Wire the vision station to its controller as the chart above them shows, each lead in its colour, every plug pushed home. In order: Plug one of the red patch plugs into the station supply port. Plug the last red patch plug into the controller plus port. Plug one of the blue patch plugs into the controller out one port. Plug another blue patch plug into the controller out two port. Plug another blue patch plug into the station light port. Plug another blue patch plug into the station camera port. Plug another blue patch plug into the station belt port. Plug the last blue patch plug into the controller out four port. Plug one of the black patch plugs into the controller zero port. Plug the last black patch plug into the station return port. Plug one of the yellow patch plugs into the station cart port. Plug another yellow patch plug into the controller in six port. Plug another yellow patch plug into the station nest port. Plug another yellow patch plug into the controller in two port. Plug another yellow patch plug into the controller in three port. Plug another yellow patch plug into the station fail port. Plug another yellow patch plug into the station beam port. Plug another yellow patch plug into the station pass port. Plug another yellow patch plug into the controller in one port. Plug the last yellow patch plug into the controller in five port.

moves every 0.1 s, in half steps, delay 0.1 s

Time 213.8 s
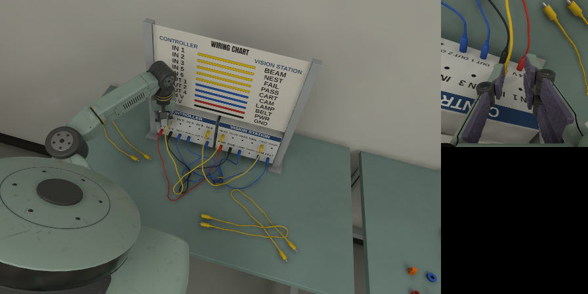C548 R468719471498599512402500482024e408681401

R479502479500408500500
R479502479500408500500
R477502477500408500500
R479504479500410500500
R481506481500410500500
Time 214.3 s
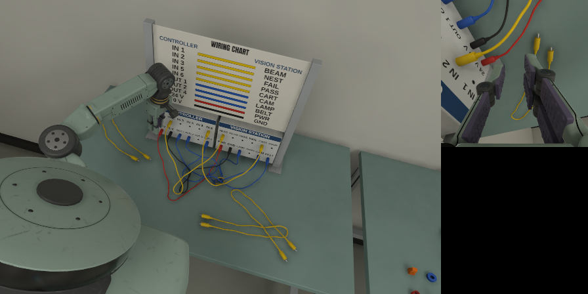C548 R462720465490599506448500415024e406676398

R481510483498408500500
R479514483498408500500
R483518483500408500500
R484522485500408500500
R488524488500408500500
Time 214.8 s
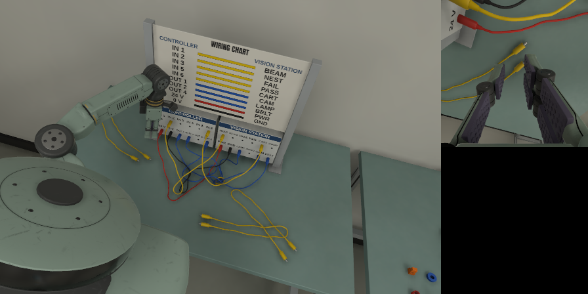C548 R457723460489599496528500404024e404674395

R490526490500410500500
R490526490500410500500
R492526494500410500500
R494528496500408500500
R496530498500408500500
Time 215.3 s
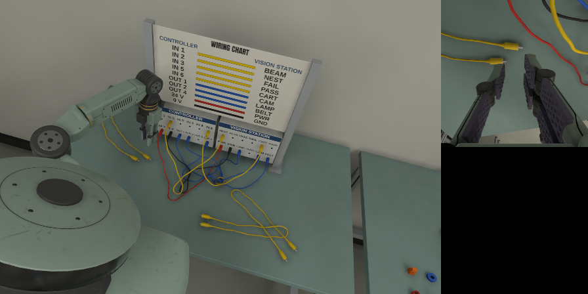C548 R454730458495599489590500456024e402673393

R498532498500410500500e482520493
R498530498500408500500e478528493
R498532498500412500500
R498530498500418500500
R498528496500428500500e482504485
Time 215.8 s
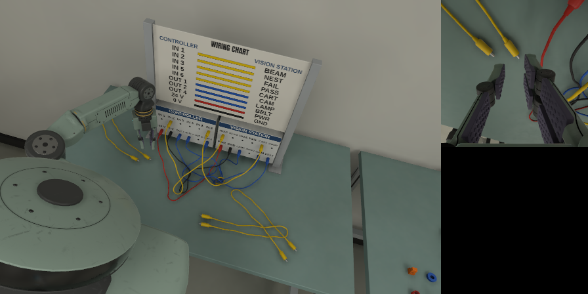C548 R453738458504599489593500536024e398677391

R494524496500438500500e476524489
R496520498500454500500e480524491
R498516500500464500500e488512494
R498508500500480500500
hold
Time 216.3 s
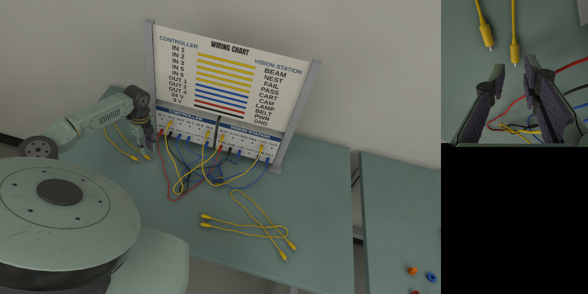C548 R452744457509599492564500577024e394680389

hold
hold
R494516506
R486534512502502500500
R484546513
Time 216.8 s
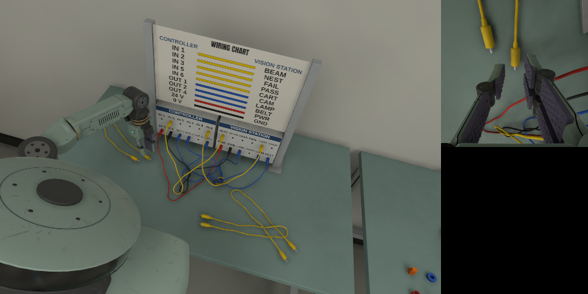C548 R451746458510599493561500579024e393680388

R486542510
R492534504500500502500
R498522502500500502476
R500512502
hold
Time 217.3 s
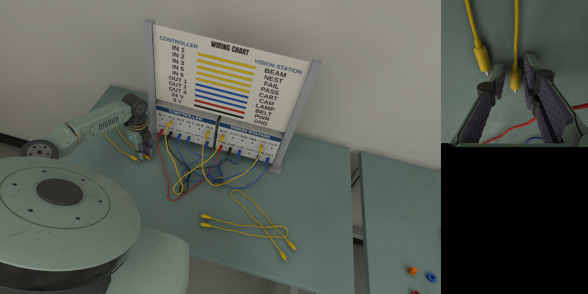C548 R449755459509599493562500579021e392685390

R498504498500500500500
R498504498
hold
R498498498
R498472498
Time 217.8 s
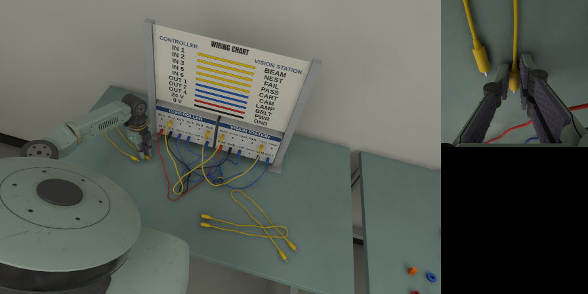C548 R449755460509599494562499579012e392685389

R500438498
R502406500
R506392502
R504398504
R502418502
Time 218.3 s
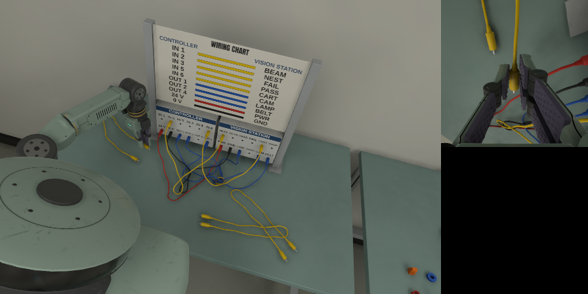C548 R449735460509599494562499578012e394677388

R500456500
R500484500
hold
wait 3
R498502502
hold
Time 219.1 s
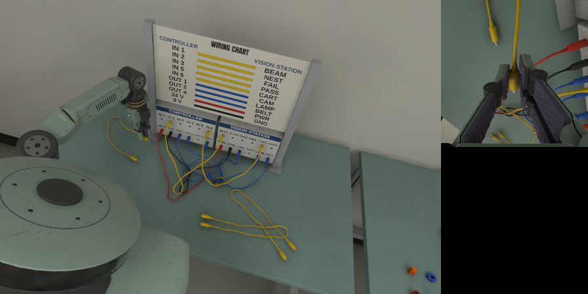C548 R449726460509599493562500578012e396672387

hold
hold
hold
R506498496500522500500
R514496494500548500500
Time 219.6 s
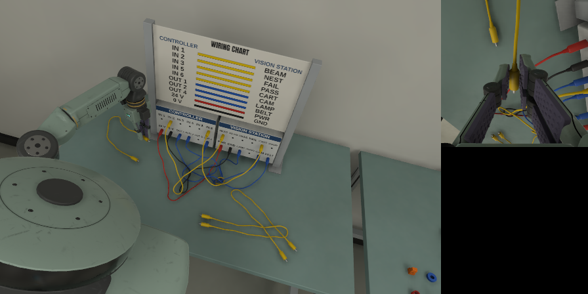C548 R449727460509599493563500578012e396672387

R522494493500570500500
R526494493500584500500
R526496491500590500500
R524496491500590500500
R524494493500592500500
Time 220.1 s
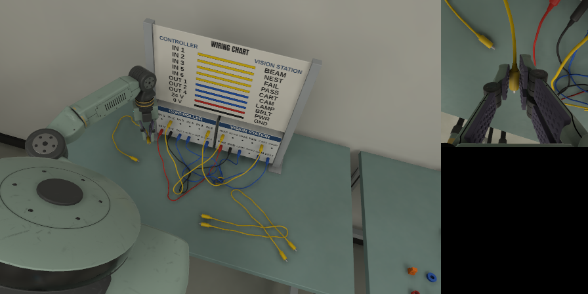C548 R455725458503599489598499518012e399675392

R524494495498592500500
R524494495498594502500
R522494493500592500500
R522494493500594500500
R522496495500592500500
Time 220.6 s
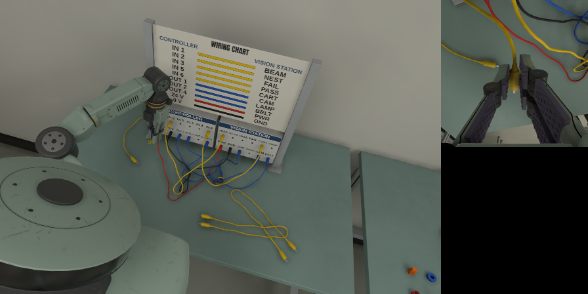C548 R461724456493599491579500439012e404678397

R524498497500592500500
R524496497500592500500e508498504
R524494495500592500500e506482496
R524494493500592500500
R524496495500594500500
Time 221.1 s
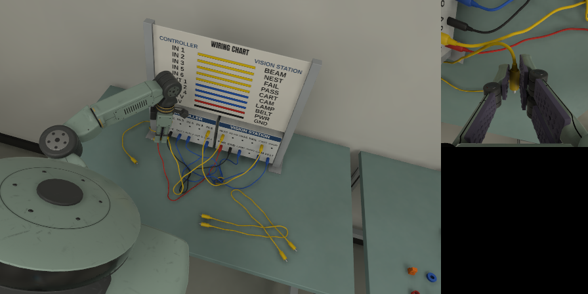C548 R468723454488599499506500400012e406677398

R524498497500592498500
R526500499498592500500
R526500503500592500500
R526502507500592500500
R524502511500594500500e500506502
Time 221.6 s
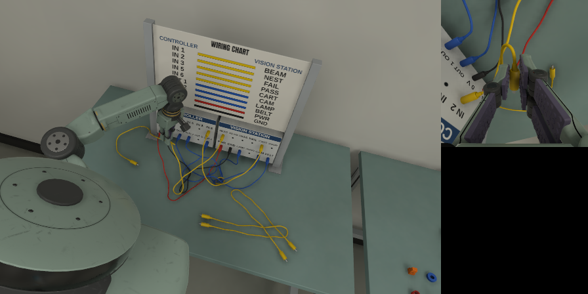C548 R474722454491599508429500429012e406680400

R519504519500592500500e502496500
R515508525500594500500e500506502
R509512528500592498500
R507514530500586498500
R509514536502554500500
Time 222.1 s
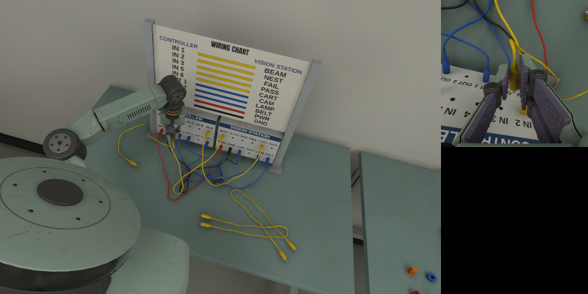C548 R478724460501599511400500506012e407684401

R511514540502522500500
R507510534
R503502520
R502498510
R502498506
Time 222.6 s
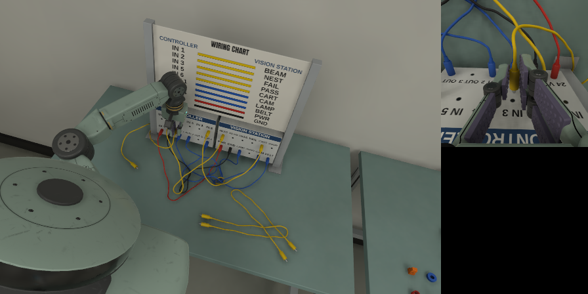C548 R480726468503599512403500523012e410687404

R502500504
hold
R500500500500502502500
hold
R500500500500500500500
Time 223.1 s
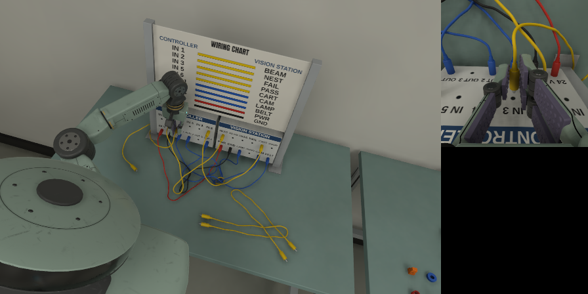C548 R480726468502599512403499524012e411687405

hold
hold
hold
hold
hold
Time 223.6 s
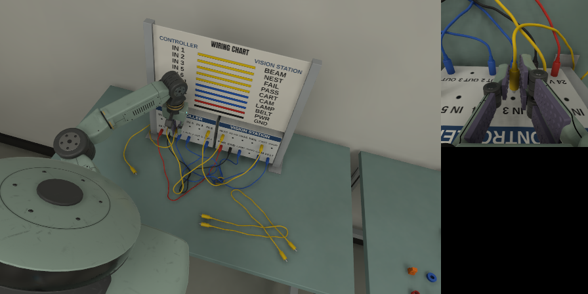C548 R480726468503599512403500523012e411687405

hold
hold
hold
hold
hold
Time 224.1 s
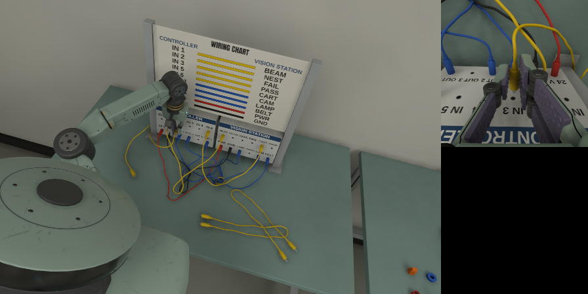C548 R480726468503599512403500523012e411687405

hold
hold
hold
hold
hold
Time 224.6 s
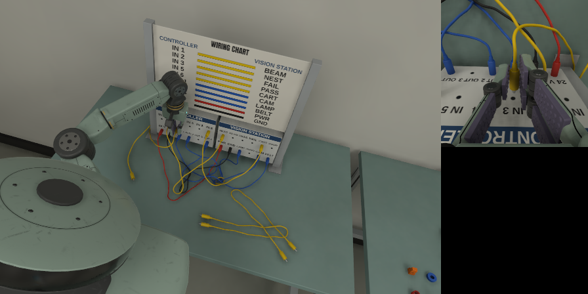C548 R480726468503599512403500523012e411687405

hold
hold
hold
R502498508
R506498514
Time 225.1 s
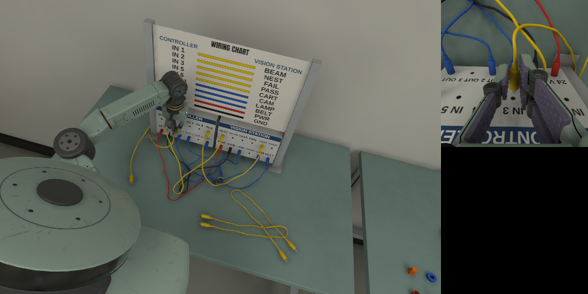C548 R480726468503599512403500523012e411687405

R507498516
R505498516
R504498510
R502500506
hold
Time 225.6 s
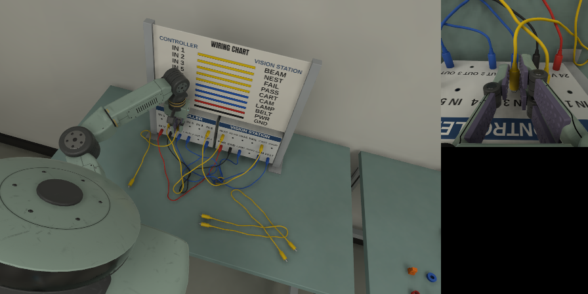C548 R482726472502599511403500523012e415686407

hold
hold
R504500508
R506498514
R505498516
R505498516
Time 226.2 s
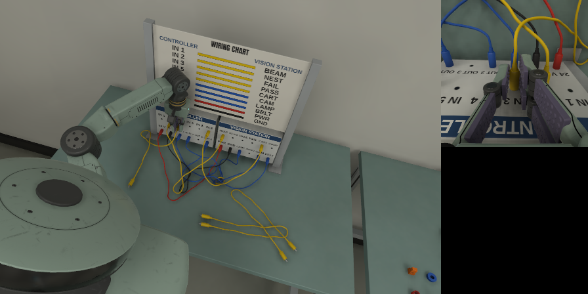C548 R482726473502599510403500523012e416686407

hold
R504498508504500498514
R502498506
R500498500
R496500498502500500494
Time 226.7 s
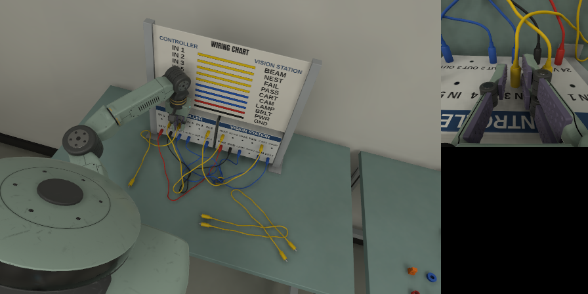C548 R483726474502599511403500523022e417686408

R498500498
hold
hold
hold
hold
R500500500500500500511
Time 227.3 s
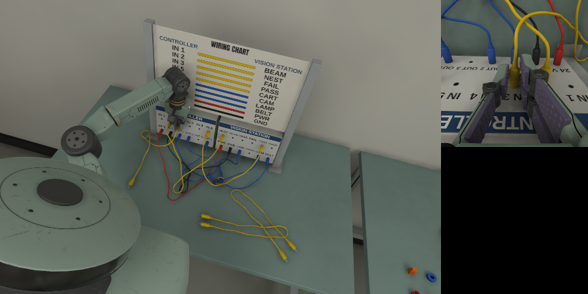C548 R482726474502599512403499523014e416686407

hold
hold
hold
hold
hold
R498490496500498500500
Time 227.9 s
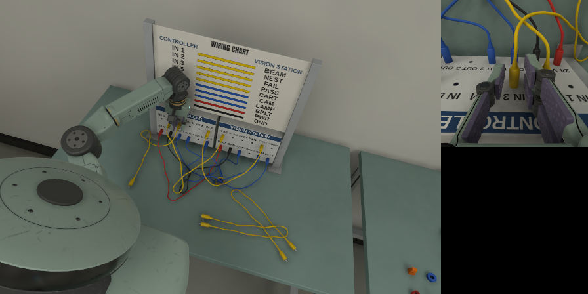C548 R482726474502599512403499523025e416686407

R494470488500494500500
R483460473500474500500
R467466457500442500500
R456480443500416500500
R452498440500408500500
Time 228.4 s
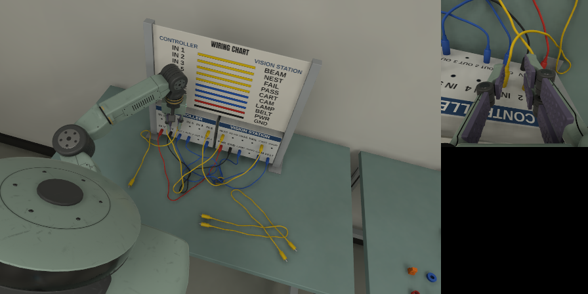C548 R477719467499599513400500494025e412682404

R452512444498406500500
R452520446498406500500
R456524451498408500500
R460528453498406500500
R461530455498406500500
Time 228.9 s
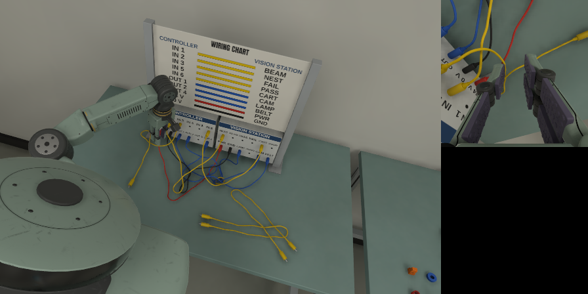C548 R465723452490599508439500421025e401677394

R463530457500406500500
R463532455500406500500
R465532457500408500500
R463532457500406498500
R461530455498406500500
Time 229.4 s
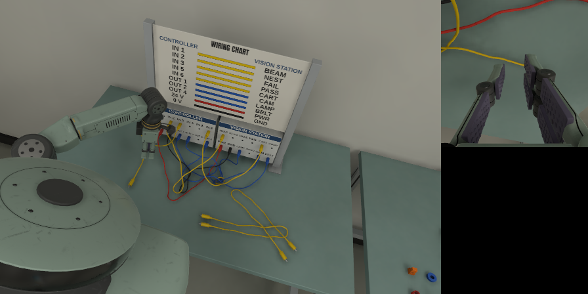C548 R456731441488599498519500402025e394674386

R464530453498410500500e467502459
R466536453500412500500e459528463
R465536457500418500500e459528461
R467532463500428500500
R471526467498444500500
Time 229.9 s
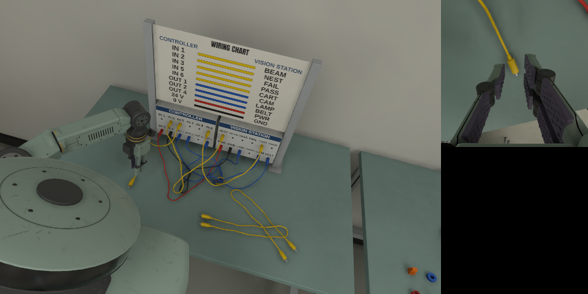C548 R446740429493599490583500445025e384677375

R479518473498458500500
R487512482500472500500
hold
hold
hold
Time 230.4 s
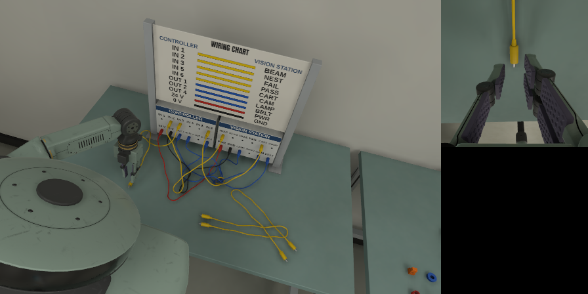C548 R442743424497599489595500470025e380677368

hold
R502516510
R505534518500498500500
R505548522
R501548518
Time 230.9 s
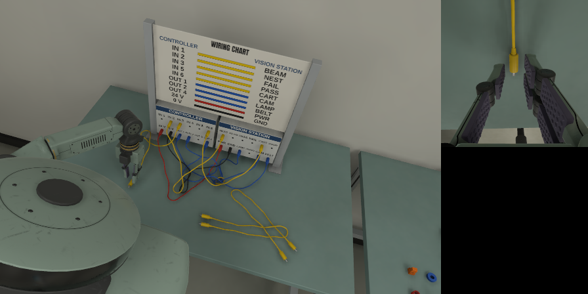C548 R443748427496599488596500471025e381678370

R502538512
R502524504
hold
R500506500500500500475
hold
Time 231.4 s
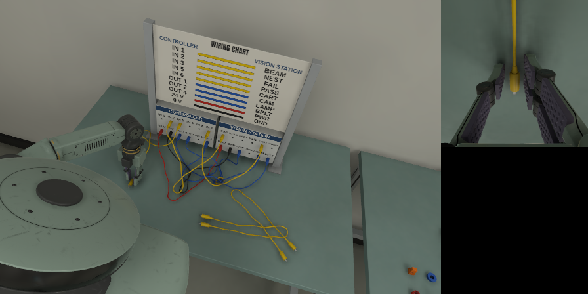C548 R443755429497599489596500471024e381682373

R500506500500500500500
hold
hold
hold
hold
